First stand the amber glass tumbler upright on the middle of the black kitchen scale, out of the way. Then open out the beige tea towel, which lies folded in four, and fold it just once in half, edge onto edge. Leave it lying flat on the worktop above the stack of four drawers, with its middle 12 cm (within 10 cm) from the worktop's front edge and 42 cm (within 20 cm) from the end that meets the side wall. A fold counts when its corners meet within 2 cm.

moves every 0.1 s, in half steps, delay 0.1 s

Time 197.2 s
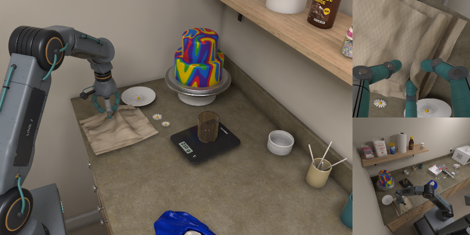C539 R439694505500600500473500596035t500474646i522513646m478513646e418595439

R500498498
hold
R498510500509500502500
R495530503524500507500
R493546504535500509500
R493552506539500510500
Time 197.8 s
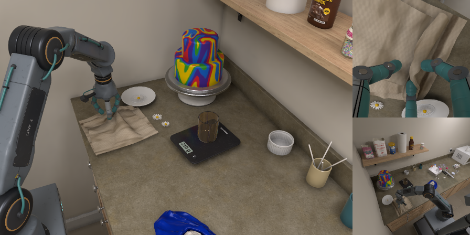C539 R439698506497600509472490596035t500474646i522513646m478513646e419593437

R495548505530500508500
R498540502520502506500
R498528502
hold
R500504498502500500500
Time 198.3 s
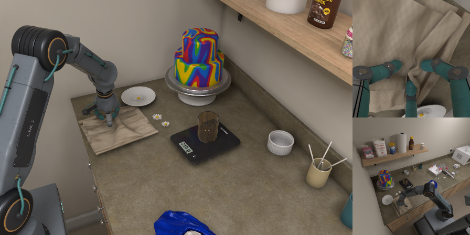C539 R438706508493597523474476593035t500474646i522513646m478513646e421594437

hold
hold
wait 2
Rm490506500
Rm485508502
Rm484509503
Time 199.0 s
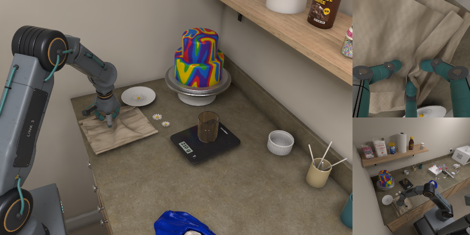C539 R438706507493597523473476593040t500474646i522513646m471517647e420594437

Rm484509502
Rm485509500
Rm487508499
Rm488507498
Rm490506498
